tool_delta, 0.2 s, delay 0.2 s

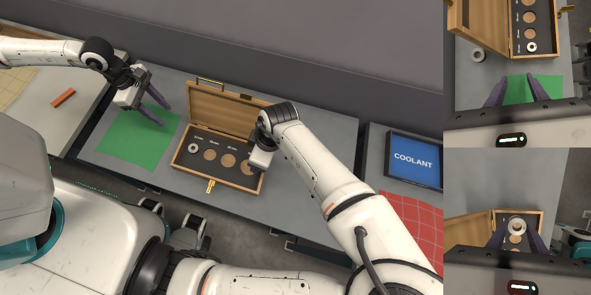R 104 609 191, 0 100 0, -43 0 -90, 52. L -207 612 360, 35 93 -9, -23 0 -97, 54. Base. Camera 725, -1 93 36, 100 1 0

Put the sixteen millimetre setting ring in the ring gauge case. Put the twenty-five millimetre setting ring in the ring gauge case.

R460503503500500500488 L500439506499505502500 B500500500
